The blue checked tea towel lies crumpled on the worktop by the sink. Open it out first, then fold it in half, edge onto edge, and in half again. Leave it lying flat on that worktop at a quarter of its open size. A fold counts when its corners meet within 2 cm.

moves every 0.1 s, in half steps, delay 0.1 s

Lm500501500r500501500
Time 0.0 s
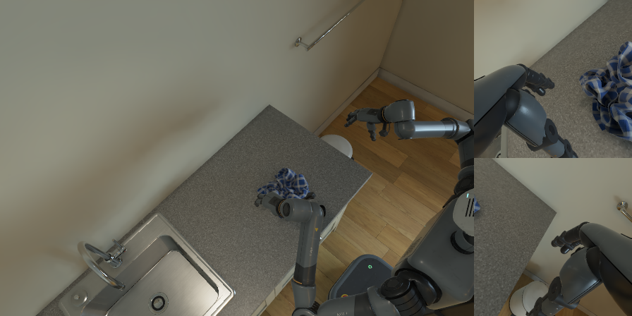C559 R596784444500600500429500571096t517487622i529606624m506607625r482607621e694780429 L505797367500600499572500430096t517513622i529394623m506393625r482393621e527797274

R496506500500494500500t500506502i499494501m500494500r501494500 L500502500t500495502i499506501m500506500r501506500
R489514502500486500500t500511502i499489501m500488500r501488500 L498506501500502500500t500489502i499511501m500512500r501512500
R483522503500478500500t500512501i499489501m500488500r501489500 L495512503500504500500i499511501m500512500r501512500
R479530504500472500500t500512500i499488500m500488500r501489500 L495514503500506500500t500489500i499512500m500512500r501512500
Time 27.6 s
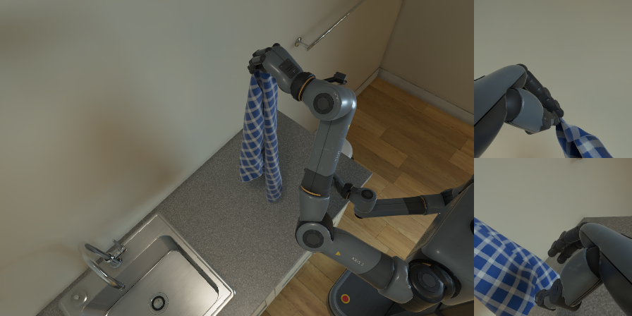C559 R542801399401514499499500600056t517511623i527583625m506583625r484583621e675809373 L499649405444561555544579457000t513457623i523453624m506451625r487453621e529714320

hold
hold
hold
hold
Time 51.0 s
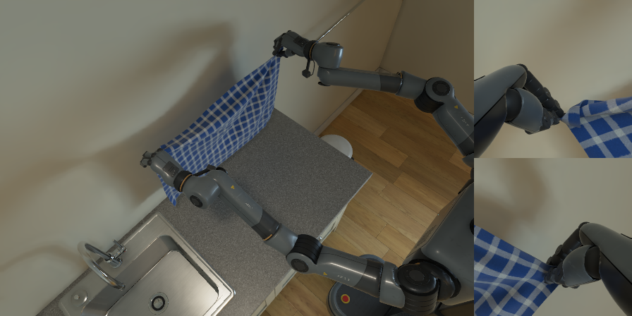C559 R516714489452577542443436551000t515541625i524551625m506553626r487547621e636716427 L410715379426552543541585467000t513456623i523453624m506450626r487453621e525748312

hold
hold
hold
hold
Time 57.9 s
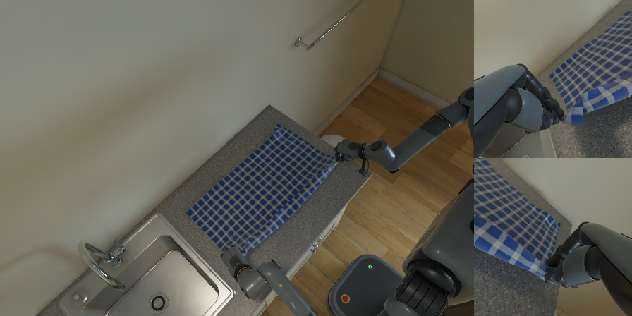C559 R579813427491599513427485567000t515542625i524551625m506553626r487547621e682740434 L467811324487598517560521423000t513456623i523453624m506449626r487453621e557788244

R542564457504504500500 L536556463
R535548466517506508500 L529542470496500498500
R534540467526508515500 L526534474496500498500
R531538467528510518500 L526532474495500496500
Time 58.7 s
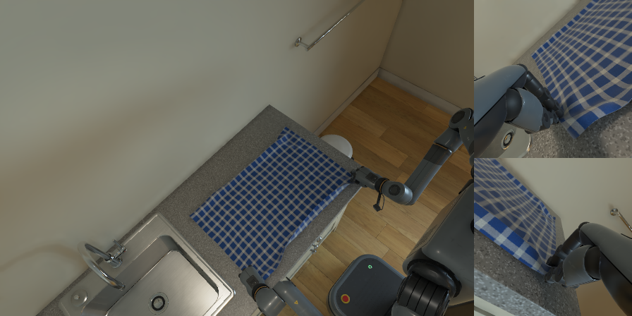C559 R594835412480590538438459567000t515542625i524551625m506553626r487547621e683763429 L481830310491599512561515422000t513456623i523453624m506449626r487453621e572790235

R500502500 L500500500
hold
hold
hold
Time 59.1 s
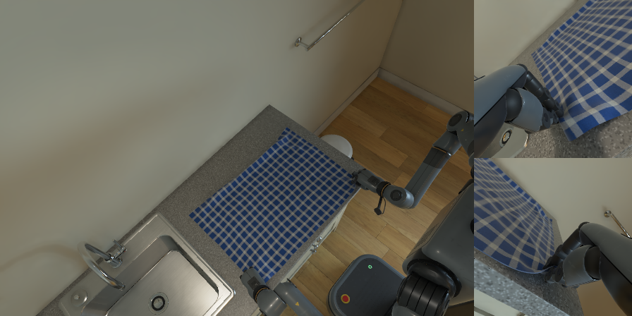C559 R595836411479589540439456566000t515542625i524551625m506553626r487547621e682765428 L482831310492599511561514422000t513456623i523453624m506449626r487453621e573789234

R512500493 L508504490
R523500488 L515508479
R527500486 L519508474
R525500487 L518506477
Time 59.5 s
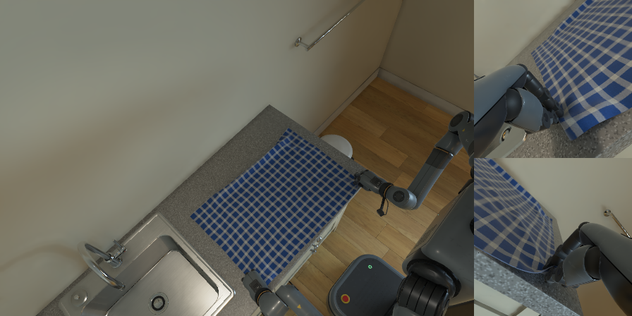C559 R598836409479589540439456566000t515542625i524551625m506553626r487547621e684765428 L484832307492599511561514422000t513456623i523453624m506449626r487453621e575789233

R516502492 L510504486
hold
R498500501
hold
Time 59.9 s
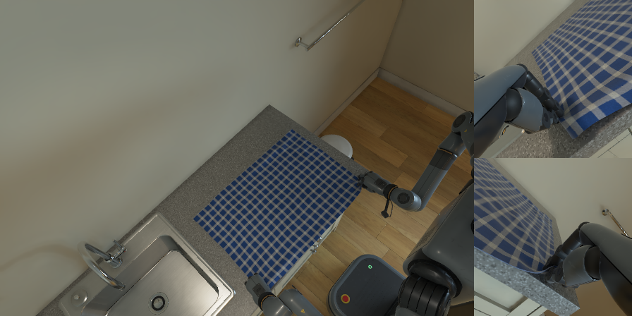C559 R601836408479589540439456566000t515542625i524551625m506553626r487547621e686765427 L486833305492599512561514422000t513456623i523453624m506449626r487453621e578788231

hold
hold
hold
hold
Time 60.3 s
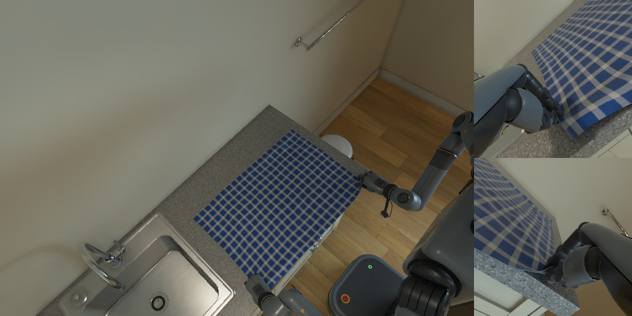C559 R601836408479589540439456566000t515542625i524551625m506553626r487547621e686765427 L486833305492599512561514422000t513456623i523453624m506449626r487453621e578788231

L500502500
Rt506529486i499485493m500491494r500505500 Lt507477488i499512494m500507495r500495500
Rt503504497i501505500m500507498r499517501 Lt505500498i501492502m500492500r498482502
Rt502481500i502519501m500523501r498525501 Lt501523501i502474501m500477499r498475501
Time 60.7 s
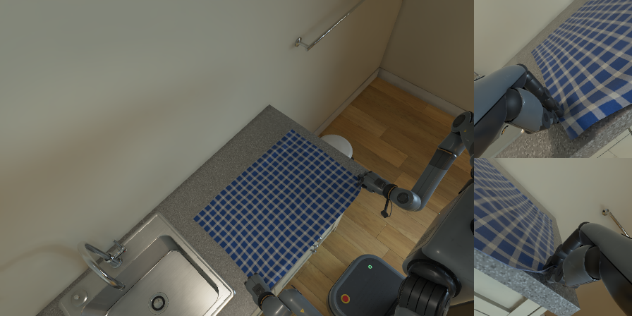C559 R601836408479589540439456566000t515542624i524551625m506554626r487548621e686765427 L486833305492599511561514422000t513455622i523453624m506449626r487452621e578788231

Rt503479500i502523500m500518499r498525500 Lt503526502i503470501r498474500
Rt501473500i502519499m500514499r499515499 Lt505531501i502476499m500485498r499486498
Rt500486499i501511498m500507498 Lt503514500m500491499r499494498
Ri500505499 Lt501505500i500497500m500495500
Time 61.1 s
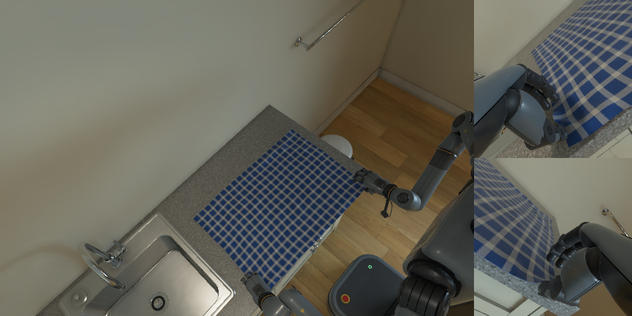C559 R601836408479589540439456566040t517519624i526575625m506575625r485577621e686765427 L486833305492599511561514422043t517484624i526423625m506426624r485423621e578788231

Lt499499500r500499500
Li500501500
hold
hold
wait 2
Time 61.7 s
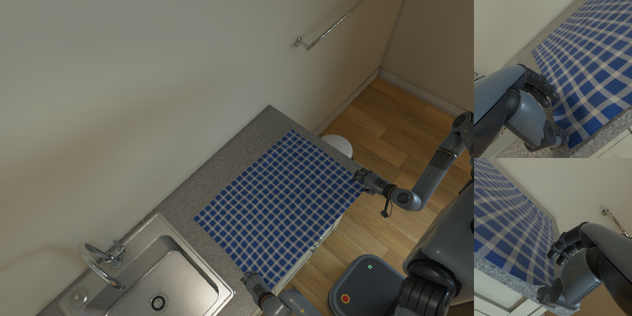C559 R601836408479589540439456566046t517515623i526578624m506578624r485578621e686765427 L486833305492599511561514422047t517485623i526422625m506422625r485422621e578788231

L500498500
R502482499 L502482499
R503460498e505478508 L502458496
R494446513496500498500 L492448505
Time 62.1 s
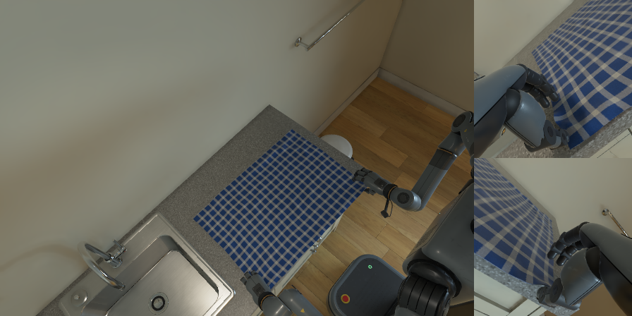C559 R601834408479589540439456566046t517515623i526578624m506578624r485578621e686765428 L486832305492599511561514422047t517485623i526422625m506422625r485422621e578788231

R479446534491498494500 L475450520497498499500
R462460557485496491500 L458464538495494496500
R451480573481496488500e501438516 L445482551494494494500
R446488580478496488500e492442514 L440494554494494494500
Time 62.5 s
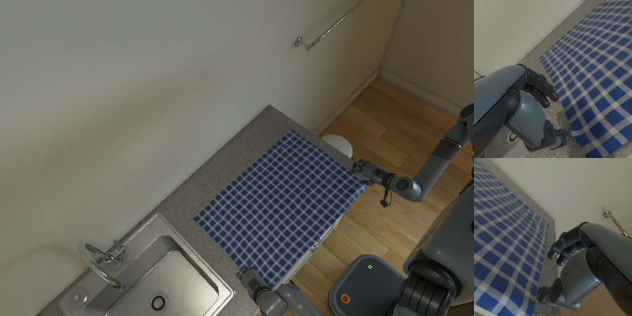C559 R597824414482592534436463568046t517515623i526578624m506578624r485578621e688754431 L481822308493599510563512423047t517485623i526422625m506422625r485422621e570787233

R446488580478496488500e489450512 L440496554495492496500
R449488581479496489500e485462510 L440494551495492496500
R449488581479496489500e476464510 L441492553495494496500
R450490578479496489500 L443494552493494497500
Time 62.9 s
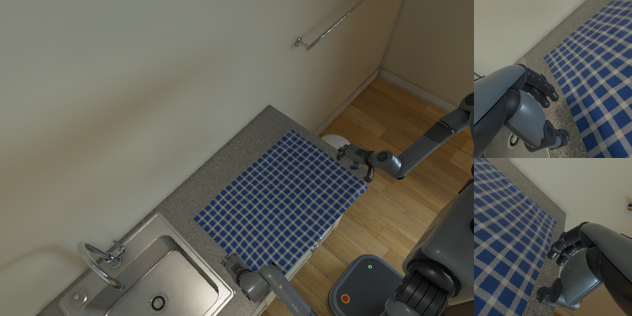C559 R585822431491598518432481571046t517515623i526578624m506578624r485578621e685743433 L468820320497600505567506426047t517485623i526422625m506422625r485422621e554786244

R450490576481496488500 L445496551494494499500
R458492564483496492500 L454496543496494498500
R469492548487498494500 L465496531
R484496527 L482498516499498498500
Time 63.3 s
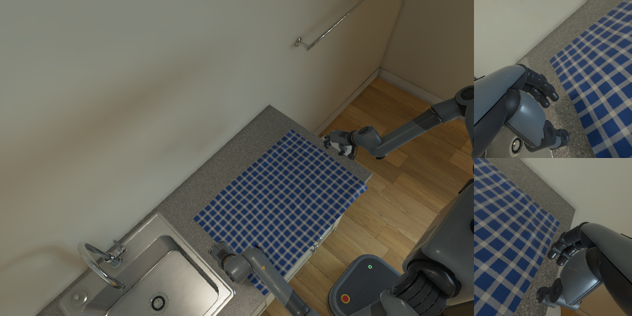C559 R575820447499600503429497570046t517515623i526578624m506578624r485578621e678738435 L456820330500600501571501429047t517485623i526422625m506422625r485422621e542783258

R496496509499500498500 L496498505500498500500
hold
hold
R502502499
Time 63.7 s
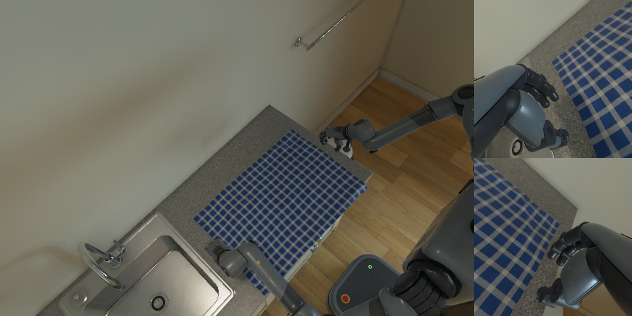C559 R572819451501600500428501570046t517515623i526578624m506578624r485578621e675737436 L453819332500600500572500430047t517485623i526422625m506422625r485422621e540783261

hold
hold
R502502499 L498502501
hold
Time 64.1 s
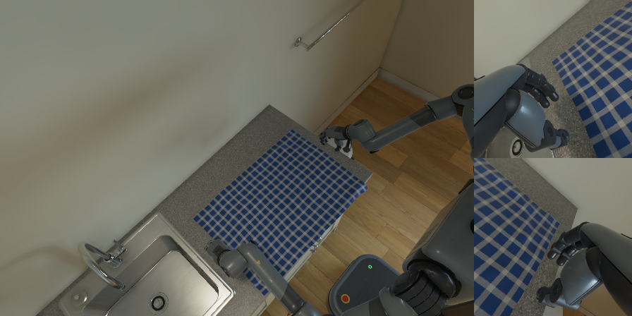C559 R572819450501600500428501570046t517515623i526578624m506578624r485578621e675738436 L453819332500600500572500430047t517485623i526422625m506422625r485422621e540783261

L501500502
hold
hold
R491516496 L506516513
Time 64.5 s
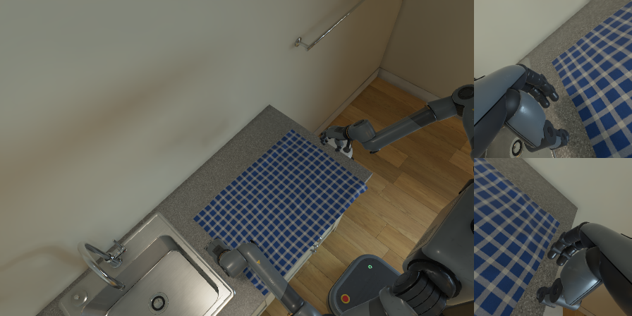C559 R573820450501600500428500570046t517515623i526578624m506578624r485578621e675738436 L453819332500600501572500430047t517485623i526422625m506422625r485422621e540783261

R482534494500502500500 L511534529500502500500
R475548494e465526501 L515548540
R474552493500502500500 L516552544498502501500
R480548494 L512550535
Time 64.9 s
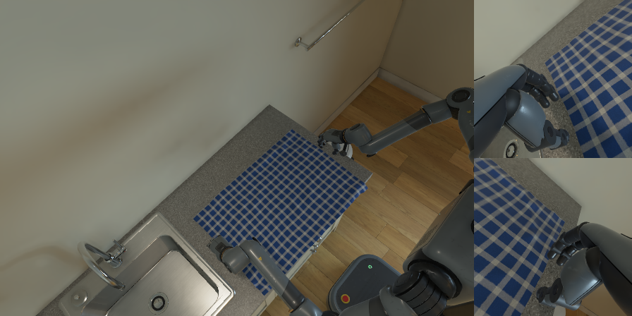C559 R570826449501600500429501570046t517515623i526578624m506578624r485578621e671742436 L455826337500600500571500430047t516485623i526422625m506422625r485422621e541785264

R491544496 L507542519
R498538497 L506538506
R501534497 L504534502
R500522500 L502522499
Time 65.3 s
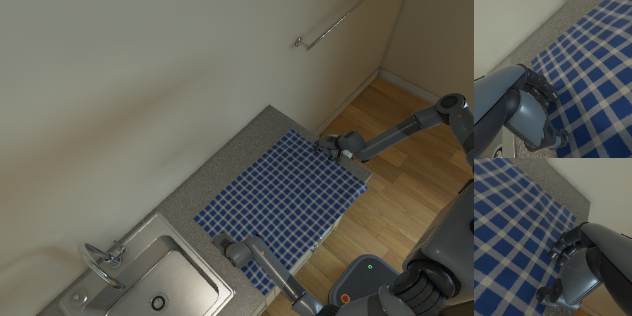C559 R567836448501600500429501571046t517515623i526578624m506578624r485578621e666748435 L457836342500600500571500429047t516485623i526422625m506422625r485422621e542788269

hold
Rm500501501
Ri500500501 Lt501500500
Rt500503501i500498501m500499501r500497500 Lt501497500i500502500m500502500r500503500
